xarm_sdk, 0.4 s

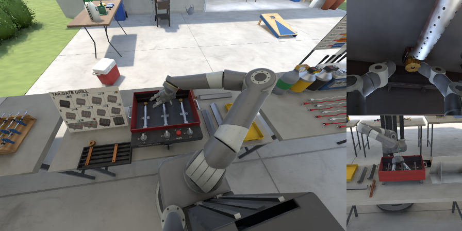R 626 40 94, 42 10 -90, -9 99 7, 36, tips 0 -27 175, 30 99 174, 0 33 179, -30 106 172. Base. Head -15 55. Camera 9 139 774, 55 -15 -82, -26 -97 0
arm.set_servo_cartesian([626.0, 39.6, 94.2, 175.7, 25.1, -176.8])
arm.set_gripper_position(204)
arm.move_thumb(0.0, -26.7, 175.3)
arm.move_index(30.3, 98.9, 174.1)
arm.move_middle(0.0, 33.1, 178.9)
arm.move_ring(-30.3, 106.1, 171.6)
base.move(0.0, 0.0, 0.0)
head.move(-15.0, 55.0)

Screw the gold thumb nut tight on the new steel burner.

arm.set_servo_cartesian([620.4, 51.2, 93.1, 175.0, 25.3, -175.0])
arm.set_gripper_position(79)
arm.move_thumb(0.0, -31.0, 175.5)
arm.move_index(30.3, 121.9, 159.1)
arm.move_middle(0.0, 6.6, 170.9)
arm.move_ring(-30.3, 121.1, 160.6)
base.move(0.1, 0.0, -0.1)
head.move(-15.2, 55.0)
